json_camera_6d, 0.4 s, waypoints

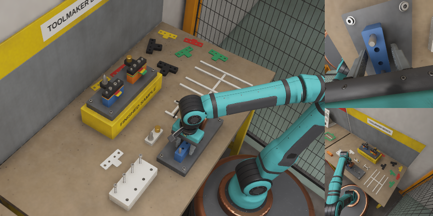R 86 152 1508, -7 65 76, -84 -45 31, 50. Camera 1292, 7 -65 -76
{"arm": {"position": [0.086, 0.152, 1.508], "rotation": [-0.545, 0.610, -0.575, -0.835, -0.452, 0.313], "gripper": 0.050}}

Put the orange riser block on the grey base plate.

{"arm": {"position": [0.087, 0.146, 1.503], "rotation": [-0.538, 0.611, -0.580, -0.840, -0.447, 0.308], "gripper": 0.050}}
